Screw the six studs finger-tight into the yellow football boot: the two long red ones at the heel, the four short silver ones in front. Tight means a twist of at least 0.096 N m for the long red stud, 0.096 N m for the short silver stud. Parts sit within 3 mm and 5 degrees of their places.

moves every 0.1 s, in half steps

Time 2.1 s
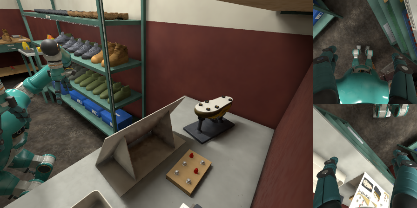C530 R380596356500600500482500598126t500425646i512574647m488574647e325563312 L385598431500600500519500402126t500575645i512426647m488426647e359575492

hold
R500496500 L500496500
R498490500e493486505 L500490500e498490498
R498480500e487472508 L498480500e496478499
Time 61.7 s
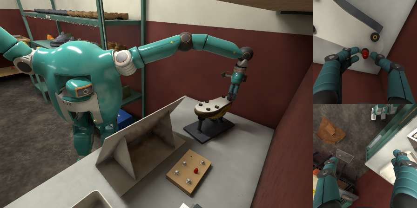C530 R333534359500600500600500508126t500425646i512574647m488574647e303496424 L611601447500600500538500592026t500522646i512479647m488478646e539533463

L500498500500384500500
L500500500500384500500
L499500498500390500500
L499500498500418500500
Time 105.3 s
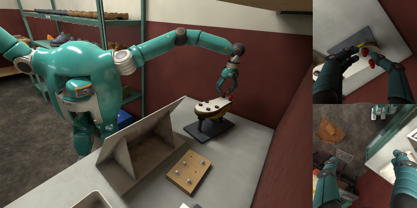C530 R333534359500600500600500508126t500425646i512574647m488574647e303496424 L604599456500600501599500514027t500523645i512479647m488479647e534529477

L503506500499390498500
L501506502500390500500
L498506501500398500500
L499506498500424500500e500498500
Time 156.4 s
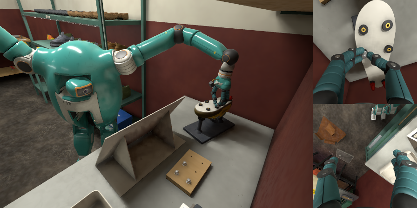C530 R333534359500600500600500508126t500425646i512574647m488574647e303495425 L584601426500600500462500593007t500513645i512491646m488487646e532526478

hold
hold
hold
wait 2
L499498498500516500500
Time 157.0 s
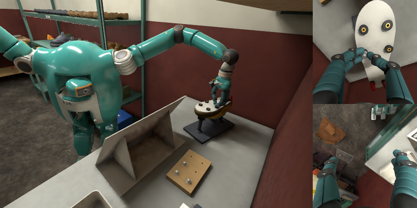C530 R333534359500600500600500508126t500425646i512574647m488574647e303495425 L584600426500600500462500593006t500513646i512491646m488487646e532526478

L500500500500536500500
L500502500500564500500
L502502499500590500500
L502500499500600500500e504512505
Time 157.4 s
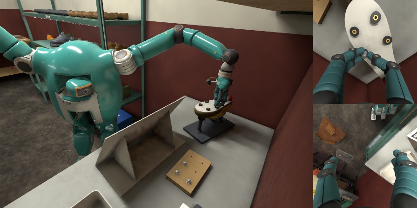C530 R333534359500600500600500508126t500425646i512574647m488574647e303495425 L584600426500600500508500600006t500513646i512492645m488488646e532527478

L502502499500602500500
L500502497500602500500
L500502497500602500500
L497500497498602501500e502512506
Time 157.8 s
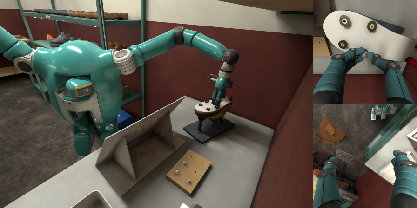C530 R333534359500600500600500508126t500425646i512574647m488574647e303495425 L584601427500600500576500565006t500514646i512492645m488488646e533529479

L496500495500602500500
L496500495500604500500
L495498497500604500500e503510503
L495500497498604501500i500500499
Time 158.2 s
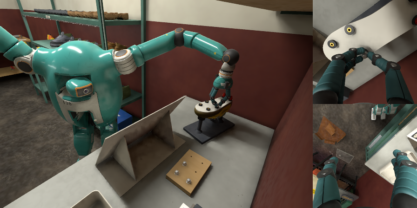C530 R333534359500600500600500508126t500425646i512574647m488574647e303496424 L585601426500600500600500503007t500514646i512493645m488489646e533531480

L495500497500602503500
L495500497501604502500e503508503
L493500498500604500500
L493500498498602501500
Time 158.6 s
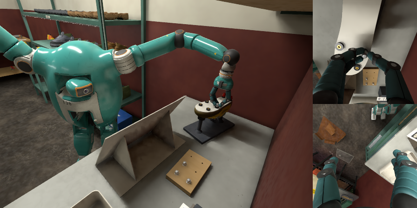C530 R334534359500600500600500508126t500425646i512574647m488574647e303495425 L585601426500600500566500425007t500515646i512492645m488489646e534532480

L493500498501602502500e501510502
L492498499501604502500
L493498501501604502500
L494500502500602500500e501508504
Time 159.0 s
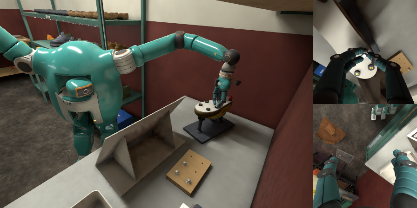C530 R333534359500600500600500508126t500425646i512574647m488574647e303496424 L584601426500600500493500400006t500513646i512490645m488490645e534534480

L496500501500602500500t500491496i500504499m500505498
L497500503500602500500
L498500501500602500500e501508504
L498500501501602502500i500506498
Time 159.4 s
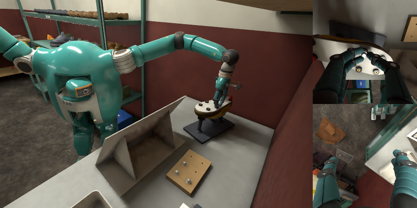C530 R333534359500600500600500508126t500425646i512574647m488574647e303496424 L584601426500600500425500434006t500512645i512489646m488490645e534535481

L498500501501604502500
L498500501500602500500e501508504
L500500500498602501500
L500500500498602501500
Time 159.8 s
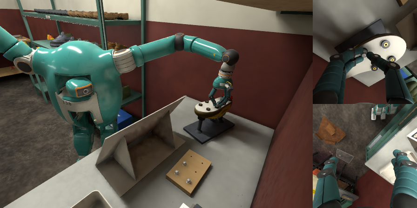C530 R333534359500600500600500508126t500425646i512574647m488574647e303496424 L584601426500600500400500507006t500512645i512489646m488490645e534537481

L500498500500596500500e503508503
L502490499500560500500
L500482497
L499486498m500503499
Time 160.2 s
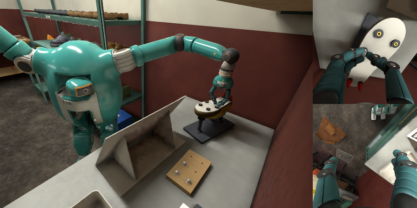C530 R333534359500600500600500508126t500425646i512574647m488574647e303495425 L584599426500600500414500550000t500509644i512492645m488492645e535538482

L500494500500500500500i500502500
Lt500500501i500500501
Lt500499500i500501500
Lt500498500i500502500m500502500
L500500500
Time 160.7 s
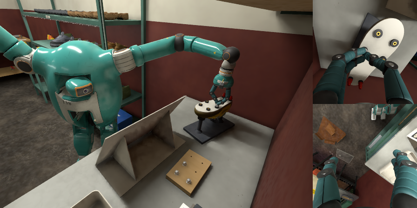C530 R333534359500600500600500508126t500425646i512574647m488574647e303495425 L584598426500600500414500550000t500505643i512494645m488494644e535537482

L500500500500496500500t500503501i500497501m500497501
L500500500500486500500t500512502i500489501m500490502
L500500500500464500500t500517503i500485502m500485502
L500500500500442500500t500514502i500487501
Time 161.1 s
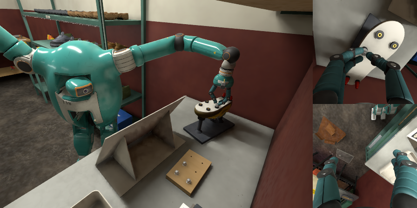C530 R333534359500600500600500508126t500425646i512574647m488574647e303495425 L584598426500600500407500538011t500514645i512486646m488486646e535537482

L500500500500416500500e499498498
L500500500500394500500
L500500500500386500500
L498500501500386500500e498496501
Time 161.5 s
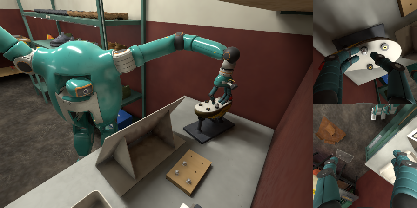C530 R333534359500600500600500508126t500425646i512574647m488574647e303496424 L584598426499600500406500465026t500522646i512479646m488479647e534535481

L500500500500386500500
L500500500500386500500
L500500500502386499500e499494498
L500500500502386499500
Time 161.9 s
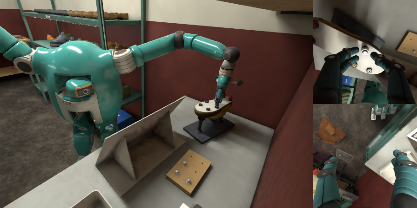C530 R333534359500600500600500508126t500425646i512574647m488574647e303496424 L584598426500600500466500406026t500522646i512479646m488479647e534534481

L500500500500384500500
L500500500500384500500e499494498
L499500498500386500500
L499502498500386500500
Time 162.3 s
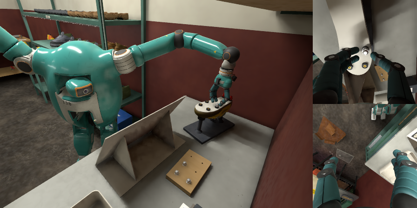C530 R333534359500600500600500508126t500425646i512574647m488574647e303496424 L584598426500600500551500414026t500522646i512479646m488479647e533532481

L500502500500384500500e499494498
L500500500500386500500
L500500500500386500500
L500500500502386499500e499494496
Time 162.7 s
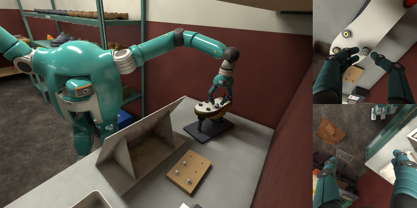C530 R333534359500600500600500508126t500425646i512574647m488574647e303495425 L584598426500600500599500484026t500522646i512479646m488479647e533530480

L500498497500386500500
L502500499500386500500
L501504502500384500500e500494497
L501508502500386500500
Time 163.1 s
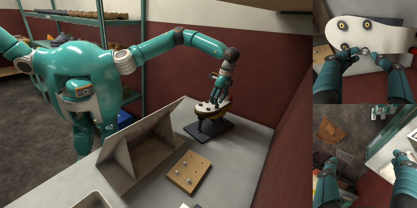C530 R333534359500600500600500508126t500425646i512574647m488574647e303496424 L584598426500600500575500566026t500522646i512479646m488479647e533529479

L501508502500388500500
L501508502500394500500e501494494
L500508500500420500500e500500497
L500506500500452500500
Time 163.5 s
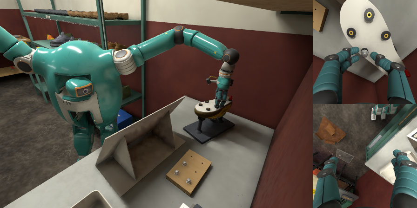C530 R333534359500600500600500508126t500425646i512574647m488574647e303495425 L584600426500600500510500600026t500522646i512479646m488479647e533528478

L500504500500480500500
L501500502500494500500
hold
hold
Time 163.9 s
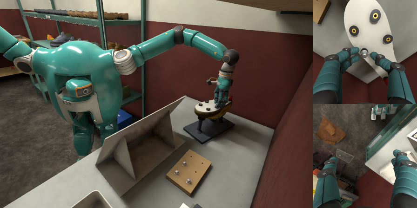C530 R333534359500600500600500508126t500425646i512574647m488574647e303496424 L584601426500600500500500600026t500522646i512479646m488479647e532527478

Lt500495500i500505500m500505500
Lt500492500i500508500m500508500
Lt500493498i500505499m500505499
Lt500497500i500503500m500503500
Lt500496500i500505500m500505500
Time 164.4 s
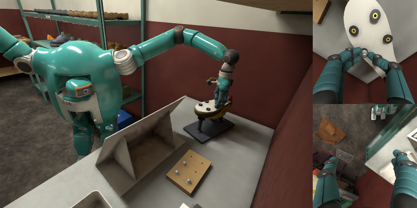C530 R333534359500600500600500508126t500425646i512574647m488574647e303496424 L584601426500600501500499600013t500515645i512485646m488485646e532527478

Li500504501
Li500504500
Lt500493497i500504498m500504498
Lt500487493i500508495m500509495
Lt500485493i500509496m500510495
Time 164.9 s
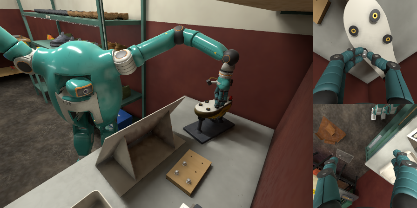C530 R333534359500600500600500508126t500425646i512574647m488574647e303496424 L584601427500600501500499600006t500512645i512489646m488489646e532527478

L500500497500504500500m500510496
L500498497500522500500
L500498497500544500500t500485493i500510496m500511496
L502498499498570501500t500483492i500512496m500513495
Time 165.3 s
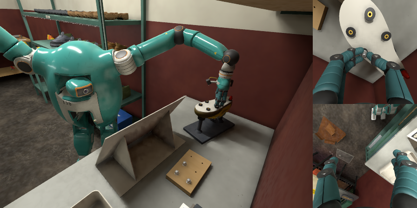C530 R333534359500600500600500508126t500425646i512574647m488574647e303496424 L585601427500600501512499599005t500512645i512490645m488489646e533528478

L500500500498592501500t500481491i500513495m500514494e502510506
L499500498500602500500
L499500498500602500500t500483491i500512495m500513494
L499498498500602500500t500484492i500510495m500512494e504510505
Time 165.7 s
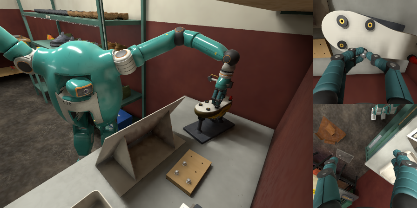C530 R333534359500600500600500508126t500425646i512574647m488574647e303496424 L585601426500600500579500562004t500511645i512490646m488490646e533529479

L497498497500602500500t500486493i500509496m500511495
L496498498500602500500t500486494m500510496
L496498498500602500500t500487494i500508497
L496498501500602500500e501510504
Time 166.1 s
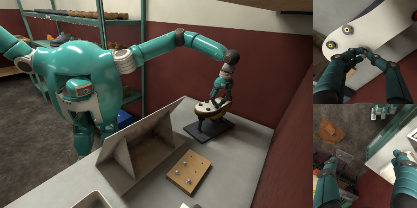C530 R333534359500600500600500508126t500425646i512574647m488574647e303495425 L585601426500600500599500488004t500511645i512490646m488490646e534531479

L496498501500602500500i500507497m500509496
L496498501500602500500t500488494
L495498504501600502500i500506497m500508496e502508506
L495498504501602502500t500488495
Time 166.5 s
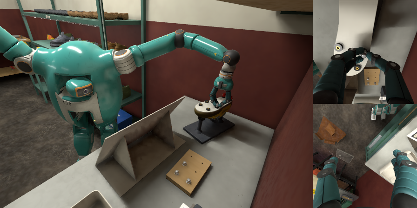C530 R333534359500600500600500508126t500425646i512574647m488574647e303495425 L585601426500600500562500422005t500512645i512491646m488490646e534533480

L497498505500602500500
L498498507500602500500t500487494i500507497m500509496e501510504
L498498507501600502500t500486494
L499498506501600502500
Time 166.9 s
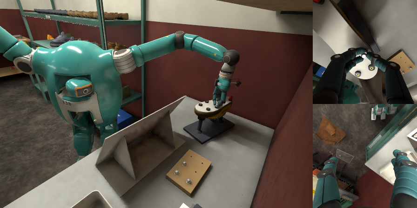C530 R333534359500600500600500508126t500425646i512574647m488574647e303495424 L584601425500600500489500401005t500512645i512491646m488490646e534534480

L499498506500602500500e501508504
L499498506500602500500
L501496507502602499500
L501496507502602499500e501508504
